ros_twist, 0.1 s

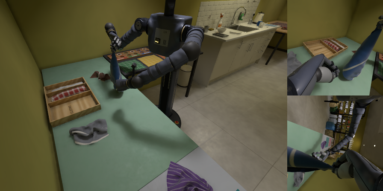R 424 -202 376, 80 28 -53, -28 96 9, 0, tips 14 45 124, 20 52 126, 4 48 125, -12 47 122, -28 49 110. L 504 -48 198, -58 -50 -65, -67 75 1, 0, tips 14 -46 124, 21 -52 126, 3 -50 125, -12 -50 122, -27 -53 109. Base. Camera 1059 566 732, -63 -48 -61, -62 78 2

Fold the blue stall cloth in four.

right_twist: {linear: {x: 0.000, y: 0.000, z: 0.000}, angular: {x: 0.00, y: 0.00, z: 0.00}}
right_gripper: {position: 0.000}
right_thumb: {thumb_x: 0.000, thumb_y: 0.000, thumb_z: 0.000}
right_index: {index_x: 0.000, index_y: 0.000, index_z: 0.000}
right_middle: {middle_x: 0.000, middle_y: 0.000, middle_z: 0.000}
right_ring: {ring_x: 0.000, ring_y: 0.000, ring_z: 0.000}
right_little: {little_x: 0.000, little_y: 0.000, little_z: 0.000}
left_twist: {linear: {x: 0.000, y: 0.000, z: 0.000}, angular: {x: 0.00, y: 0.00, z: 0.00}}
left_gripper: {position: 0.000}
left_thumb: {thumb_x: 0.000, thumb_y: -0.030, thumb_z: -0.020}
left_index: {index_x: -0.009, index_y: 0.019, index_z: -0.011}
left_middle: {middle_x: -0.003, middle_y: 0.009, middle_z: -0.002}
left_ring: {ring_x: 0.000, ring_y: 0.000, ring_z: 0.000}
left_little: {little_x: 0.000, little_y: 0.000, little_z: 0.000}
cmd_vel: {linear: {x: 0.000, y: 0.000}, angular: {z: 0.00}}
